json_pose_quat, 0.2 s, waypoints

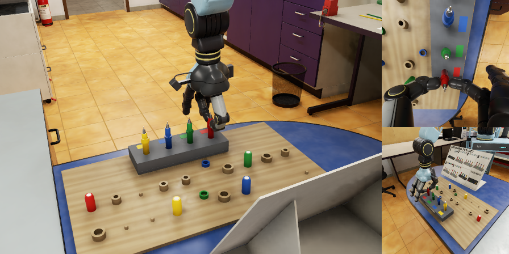R 649 -395 87, -1 -5 -100, 79 -62 3, 14, tips 0 -22 157, 30 100 174, 0 16 160, -30 100 174. Camera 254 378 566, 44 -75 -49, -87 -49 -3
{"arm": {"position": [0.649, -0.395, 0.087], "rotation": [0.023, 0.899, 0.438, -0.015], "gripper": 0.014, "thumb": [0.000, -0.022, 0.157], "index": [0.030, 0.100, 0.174], "middle": [0.000, 0.016, 0.160], "ring": [-0.030, 0.100, 0.174]}}

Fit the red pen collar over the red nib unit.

{"arm": {"position": [0.649, -0.395, 0.082], "gripper": 0.001, "thumb": [0.000, -0.019, 0.156], "middle": [0.000, 0.012, 0.158], "ring": [-0.030, 0.099, 0.174]}}
